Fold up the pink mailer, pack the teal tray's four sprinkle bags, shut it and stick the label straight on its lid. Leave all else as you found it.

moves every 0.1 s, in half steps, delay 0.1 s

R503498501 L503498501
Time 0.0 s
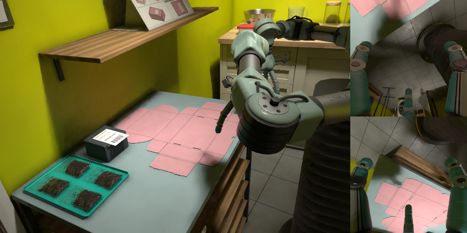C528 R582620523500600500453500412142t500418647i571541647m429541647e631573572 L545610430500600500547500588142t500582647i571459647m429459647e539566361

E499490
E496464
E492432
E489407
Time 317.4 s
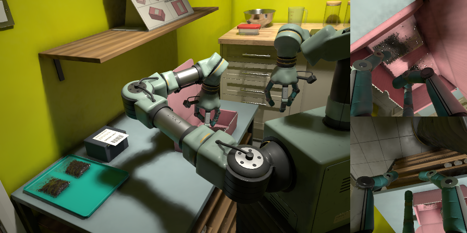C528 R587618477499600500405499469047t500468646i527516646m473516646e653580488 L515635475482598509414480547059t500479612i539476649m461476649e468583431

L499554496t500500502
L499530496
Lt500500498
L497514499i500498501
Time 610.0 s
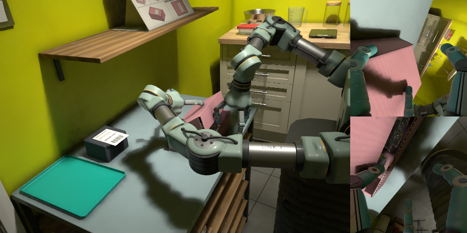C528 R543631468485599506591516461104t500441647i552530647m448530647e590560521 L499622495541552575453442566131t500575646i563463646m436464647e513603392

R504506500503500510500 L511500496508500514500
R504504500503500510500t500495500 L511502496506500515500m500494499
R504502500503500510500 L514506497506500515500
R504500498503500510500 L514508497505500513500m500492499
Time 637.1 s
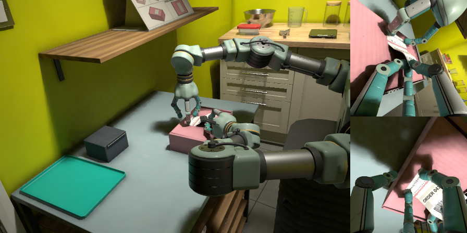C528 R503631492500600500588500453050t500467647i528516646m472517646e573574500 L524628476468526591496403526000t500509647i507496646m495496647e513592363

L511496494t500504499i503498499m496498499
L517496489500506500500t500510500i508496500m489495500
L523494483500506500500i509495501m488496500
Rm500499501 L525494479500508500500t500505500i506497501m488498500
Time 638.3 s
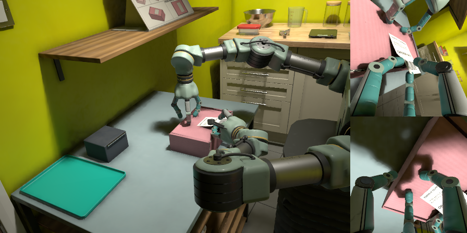C528 R503631492500600500588499453049t500467647i528516646m473517647e573574500 L532627467477525594499403526024t500519646i517491647m479491646e515592352

Rm497498501 Lm504500500
Rm496498501 Lm503500500
Lm503500501
hold
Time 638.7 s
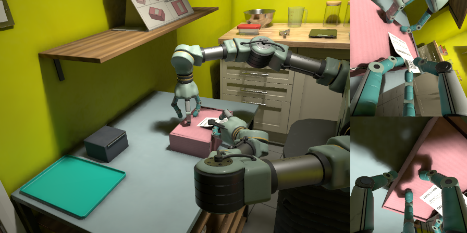C528 R503631492501600500588499453049t500467647i528516647m472517647e573574500 L532627467477525594499403526022t500519646i517491647m483490646e515592352

Ri504500501
Lm501501500
Rm495498500 Lm500501499
R502508504
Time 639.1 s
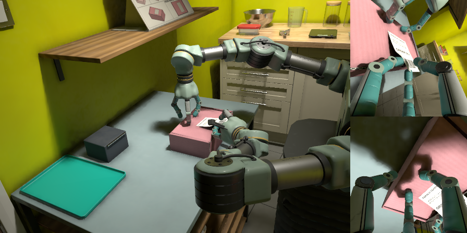C528 R503631492501600500588499453049t500467647i528516647m472517647e573574500 L532627467477525594499403526021t500519646i517491647m485491647e515592352

R502498504i505500500
R502486504i505500501
R504470503m498500501 L502494504m499499500
R506456499i500501500m501501500 L502488504
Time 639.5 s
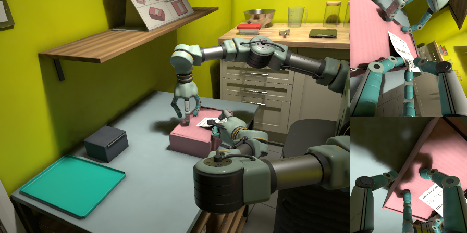C528 R502630492501600500588499453053t500467647i531516647m468515647e573574499 L532627467477526594498403526021t500519646i517491647m484491646e515592352

R508456498i497500499m503502500 L501484506498498501500
R506468499 L496486509498496501500
R504484500 L491488512500496500500
Ri499500500 L486492512500496500500
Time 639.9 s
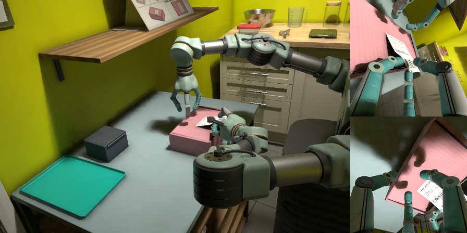C528 R503624492500600500588500453051t500467647i529516647m470517647e573571497 L531625468476526593498404526022t500519646i517491647m484490646e515590353

L484494513500496500500m499500500
L484496516501494502500
L484496516e496494518
L485498515500494500500
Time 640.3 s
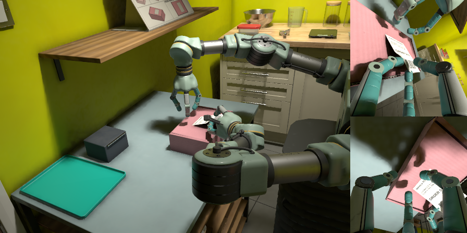C528 R502623492500600500588500453051t500467647i529516647m471517647e573571497 L528625470473526593498403526022t500519646i517491647m483490646e515589355

L487496514
L489502513500496500500
L487504509500496500500m501500501
L489508508500496500500
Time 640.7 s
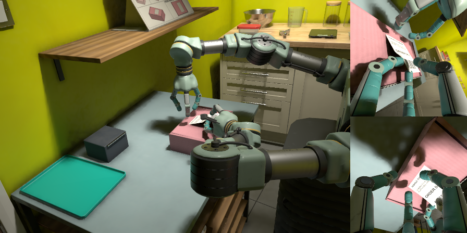C528 R502623492500600500588500453051t500467647i529516647m471517647e573570497 L524625473470526592497403526022t500519646i517491647m483490647e514588358

L492508507m501500500
L496506505
L499502503
hold
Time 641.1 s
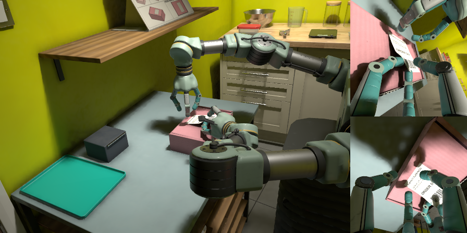C528 R502623492500600500588500453051t500467647i529516647m471517647e573570497 L523627474469526592496403526022t500519646i517491647m484490647e514590359

hold
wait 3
R507498501
hold
R508498502
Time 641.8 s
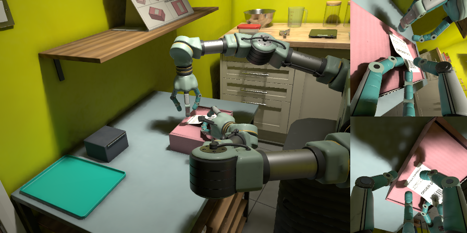C528 R503623492500600500588500453051t500467647i529516647m471517647e573570497 L523627474469526592496403526022t500519646i517491647m484490647e514590359

Lm499500500
hold
hold
R504502500 L503498501500498500500
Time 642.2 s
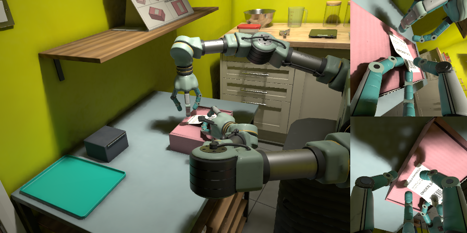C528 R503623492500600500588500453051t500467647i529516647m471517647e573570498 L523627474469526592496403526022t500519646i517491647m483490647e514590359

R504508500 L504500503
R505516502 L504500503500498500500
R505520502 L502500504500498500500
R507524501
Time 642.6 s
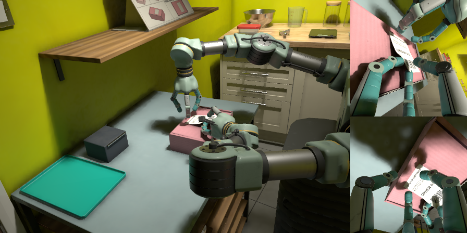C528 R503625492500600500588500453051t500467647i529516647m471517647e573571498 L523627474468526591496403526022t500519646i517491647m483490647e514590359

R506524499
R506524499 L503498501m501500500
R504522500
R504518500
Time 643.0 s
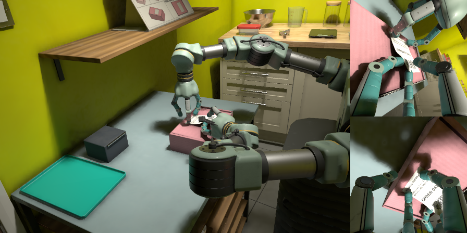C528 R503630492500600500588500453051t500467647i529516647m471517647e573572501 L523627474468526591496403526022t500519646i517491647m483490647e514590360

R504514500
R504514500 Lm500500499
hold
Rm501501500 Lm499501499
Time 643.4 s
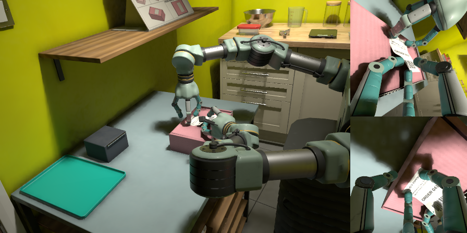C528 R503631492500600500588500453050t500467647i529516646m471516646e573573501 L523627474468526591496403526022t500519646i517491647m484490647e514591360

R503512501500498500500
Ri500501501m501501501
R503510501i500502501
R503500501
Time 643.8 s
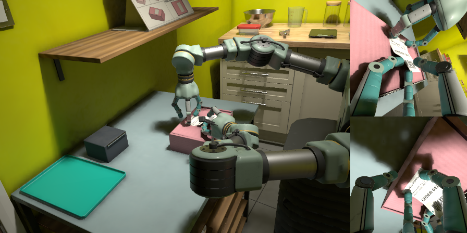C528 R503631492500600500588500453050t500467647i529516646m471516646e573573501 L523627474468526591496403526022t500519646i517491647m484490646e514591360

R504488498m501502501 Lm500500501
R512482493i499502501
R523480488i500500501
R532488487i500499500m500499500
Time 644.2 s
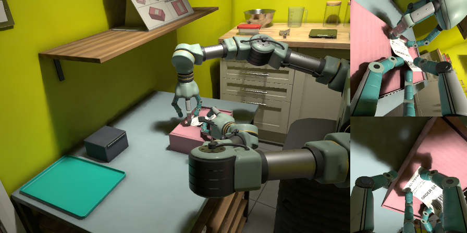C528 R504630491500600500588499453051t500467647i529518647m472517647e574572501 L522628474468526591496403526022t500519646i517491647m483491647e514591360

R531500490
R521512493
R510516497
R504516498
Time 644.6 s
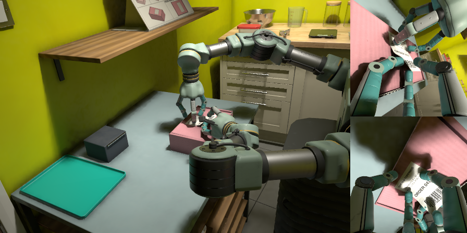C528 R508630489500600500588500453050t500467647i529517647m471517647e577569506 L523627474468526591496403526022t500519646i517491647m483491647e514591360

R504514500
R504512500
Rt500499500
hold
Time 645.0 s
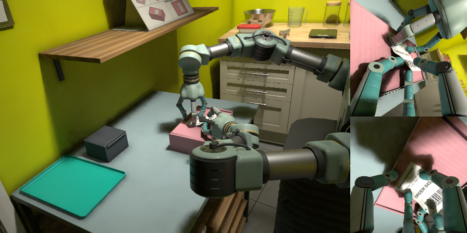C528 R508631489499600500588501453050t500467646i529516647m472516647e577570507 L523627474468526591496403526022t500519646i517491647m483491647e514591360

hold
hold
R504510500 L503498501
R504500500t500500501
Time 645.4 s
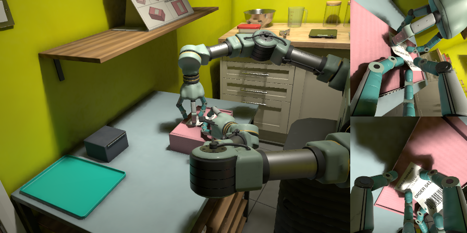C528 R508631489499600500588500453050t500467646i529516646m472516647e577570507 L523627474468526591496403526022t500519646i517491647m483491647e514591360

R506488499m500501500
R513478495
R521470493
R521476493
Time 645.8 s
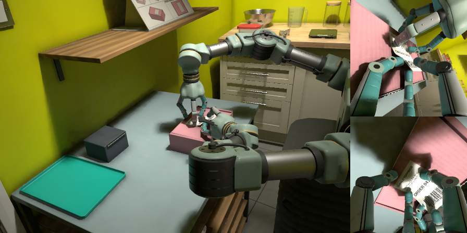C528 R509629489500600500588500453050t500467647i529517647m472517647e577569507 L522628474468526591496403526022t500519646i517491647m483491647e514591360

hold
hold
hold
hold
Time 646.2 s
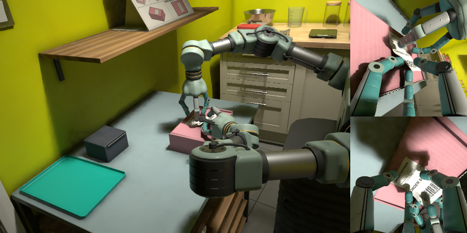C528 R510627488500600500588500453050t500467647i529517647m472517647e579567508 L523627474468526591496403526022t500519646i517491647m483491647e514591360

hold
R506506499
R506514499
R506520499
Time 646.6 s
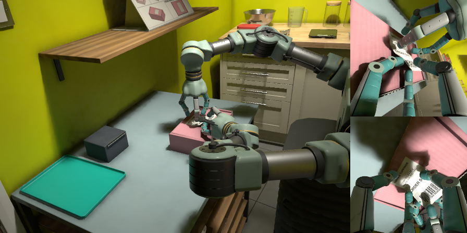C528 R511628488500600500588500453050t500467647i529517647m472517647e579567508 L523627474468526591496403526022t500519646i517491647m483491647e514591360

R504520500
R503518501
R504514503
R504512503t500499500 L503498496
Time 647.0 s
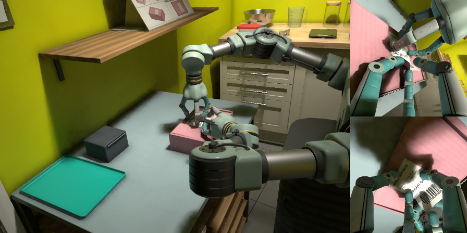C528 R511631488500600500588500453050t500468647i529517647m472517647e578568509 L523627474468526591496403526022t500519646i517491647m483491647e514591360

L502498492
L500500487
Rm500499500 L498500483
L497500481
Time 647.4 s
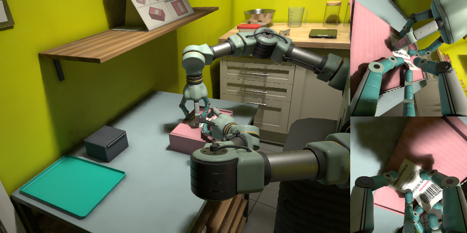C528 R511631488499600500588501453050t500468646i529517646m472517646e578569509 L523627472468526591496403526022t500519646i517491647m483491647e514591358

L497500479
L497498479
L497496479
Rt500498501 L500494479
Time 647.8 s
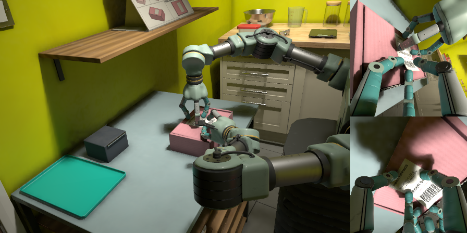C528 R511631488499600500589501453050t500468646i529517646m472517646e578569509 L522628468468525591496403526022t500519646i517491647m483491647e515591353

Ri499500500 L500494479
L500496479
L500496479
L501494481
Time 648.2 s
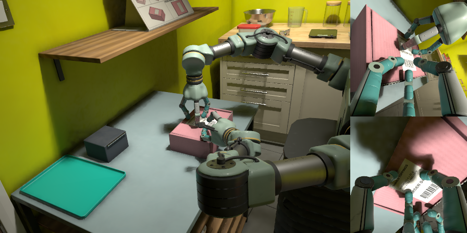C528 R511631488499600500589501453050t500468646i529517646m472517646e578569509 L521627464468526591496403526022t500519646i517491647m483491647e517591347

L502494487
hold
L502498499
Ri499500501m499499501
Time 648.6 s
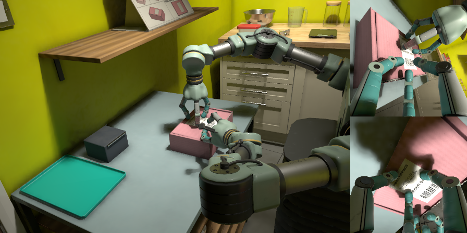C528 R511631488499600500589501454050t500468646i529517646m472517646e578569509 L521627462468526591496403526022t500519646i517491647m483491647e518591345

hold
Rt500497502
R504510503m499499500 L500496500
R504502503 L497492495
R505492502t500497501 L492488486
R512486498 L487480475
R521482493i500500499m501501499 L482472467
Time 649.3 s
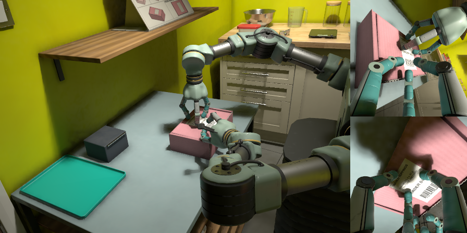C528 R511631488500600500589500454050t500467647i528516647m471516647e578568509 L521626461468526591496403526022t500519646i517491647m483491647e518590343

R528488489t500501499m501501500 L480468463
R528500489t500502499 L480470459498498501500
R519516489i501500500 L480472459500496500500
R509522495 L479474457500494500500
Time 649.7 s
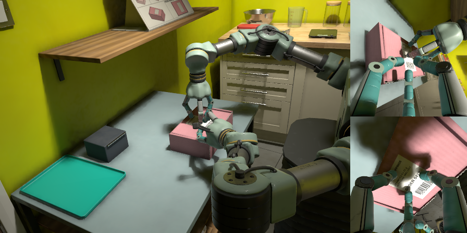C528 R514629486500600500588500453050t500466647i528516646m471517647e581566512 L517621454468526591496403526022t500519646i517491647m483491647e523587334

R504516498 L479476457500494500500
R504510498 L479476457
L477478458500494500500
R504508500 L477480458500494500500
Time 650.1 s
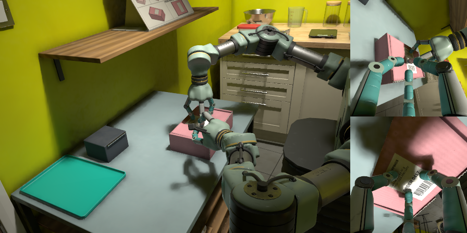C528 R515631486499600500588501453050t500467646i528516646m472517647e581567513 L512617446465526590495403526022t500519646i517491647m483491647e529586325

R506498499 L478482455500494500500
R508488498 L477482453500494500500
R513484495 L480486459e530514463
R519484494 L486490469500496500500
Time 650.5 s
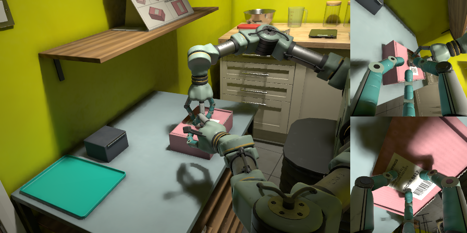C528 R515631485500600500588500453050t500467647i528516646m472517647e581567512 L508614438462526589494403525022t500519646i517491647m483491647e535586316

R527494492 L493494483
R528506489
R519516492 L502496499
R508520498
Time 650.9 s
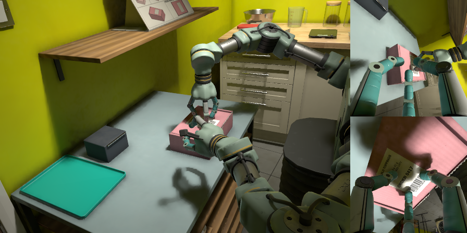C528 R519630484500600500588500453050t500467647i528516646m472517647e583565514 L505613434460526588493403525022t500519646i517491647m483491647e538588313

R502514499
hold
hold
hold
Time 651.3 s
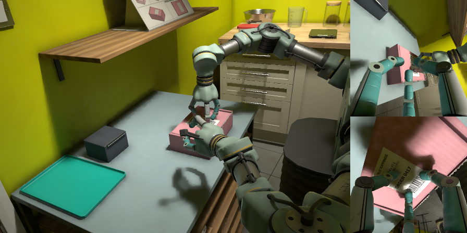C528 R520631483499600500588501453049t500468646i528516646m472517647e583566515 L505613433460526588493403525022t500519646i517491647m483491647e538588313

R504500500
R507490496m499500500
R512484493t500499501
R519482489
R526490488
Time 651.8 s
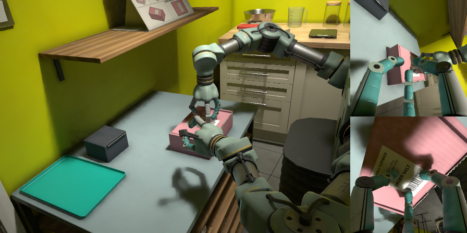C528 R521630482500600500588500453051t500467647i528516646m471517647e584564515 L505613434460526588493403525022t500519646i517491647m483491647e538588313

R526504488
R519516492t500500499
R510520497
R504514500
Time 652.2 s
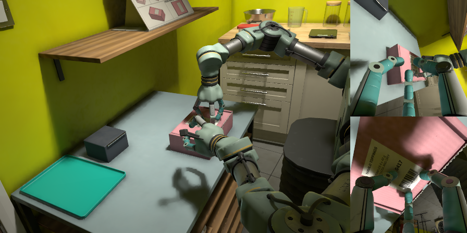C528 R524631481500600500588500453050t500467646i528516646m471517647e584565517 L505613434460526588493403525022t500519646i517491647m483491647e538588313

L503498501
Rt500500501m501500500
Rt500502500i496498499m505498499
Rt500506499i490495497m510494497
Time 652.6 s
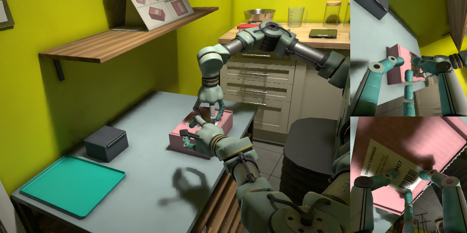C528 R524632481499600500588501453050t500467646i528516646m471516647e585565517 L505613433460526588493403525022t500519646i517491647m483491647e538588313

Rt500510497i486492495m514492495
Rt500499501i504502501m496502501
hold
Rt500492503
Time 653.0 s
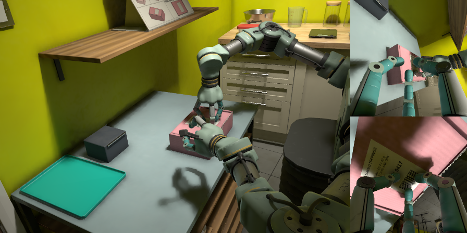C528 R524632481499600500588501453040t500472645i524514645m476514645e585565517 L505613434460526588493403525022t500519646i517491647m483491647e538588313

R503504501t500492503i505503501 L502496499t500504501i504497500m496498500
R503496501t500492503m497502501 L497496495t500513501i511493500m489493500
R504486500t500491503i502502501m497502501 L492494486500498500500t500520500i518490500m482490500e509512488
R511480494m499501500 L487492473500496500500t500524500i522487500m478487500
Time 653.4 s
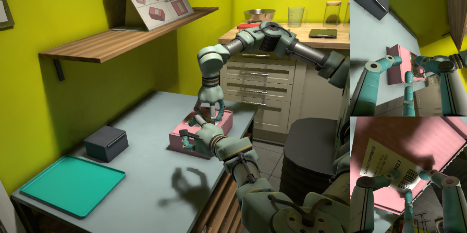C528 R524631480500600500588500453049t500468647i529516646m472516647e585565517 L505613433460526588493403525038t500528647i523487647m477487647e539588312

R519480489t500497500 L484488463t500525500i523486500m477486500e528524471
R529490486t500503499i499500500 L483486457499496503500t500524500i522487500m478487500
R532502487t500504499i499499500 L483486457501496502500
R523512492 L483488459500496500500t500508499i508496499e527524474
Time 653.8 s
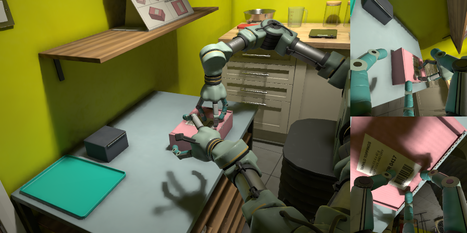C528 R528629479500600500588500453053t500464647i529517647m471517646e586563517 L501612426458526587493403525100t500559647i550471647m450471647e543592307

R511518496t500502499 L483490459500496500500
R506516499 L484490466
L490490473500498500500
L495492487
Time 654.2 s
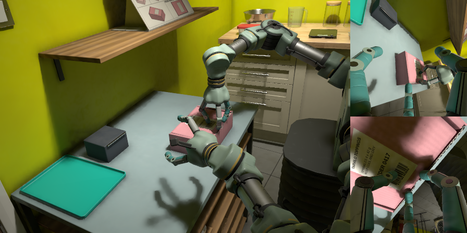C528 R529632477500600500588500453050t500467646i529516647m472516646e586564519 L498610419456525586493403525110t500564646i555468647m445468647e549596303

R503504501i500501500
R503494501m499500502
R506484499i500502500
R513478495
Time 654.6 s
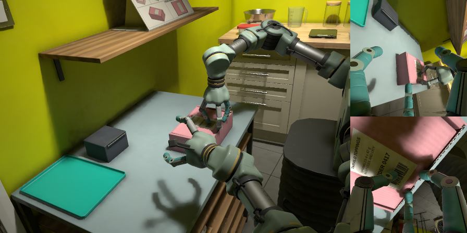C528 R529631478500600499588500453050t500467646i528516647m471516647e586564519 L497610418456526586492403525110t500564646i555468647m445468647e550597302

R524480489i500501500
R530490488i500499500m501500499
R532504487i500499500
R520514491
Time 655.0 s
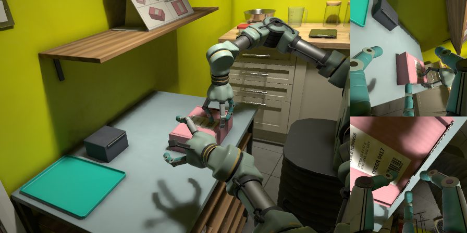C528 R534629475500600500588500453050t500467646i529517647m472516647e588562520 L497610418456525586492403525111t500564646i555468647m445468647e550597302

R509518495
R502512499
hold
hold
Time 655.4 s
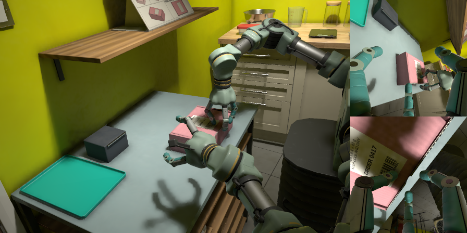C528 R534632475500600500588500453050t500467646i529516647m472516647e588563520 L497610418456526586492403525111t500564646i555468647m445468647e550597302

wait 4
R501498502t500500501
hold
hold
Rt500499500
hold
Rt500498500
hold
R503502501
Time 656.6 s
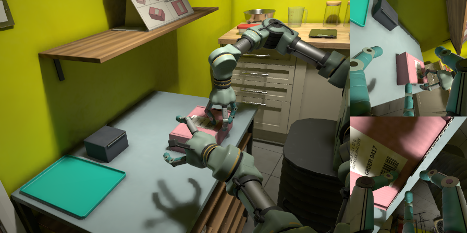C528 R534632475500600500588500453050t500467646i529516647m472516647e588563520 L497610418456526586492403525111t500564646i555468647m445468647e550597302

R503506501
hold
R503506501t500498501
hold
R503504501
R503498501t500497501
R505488502
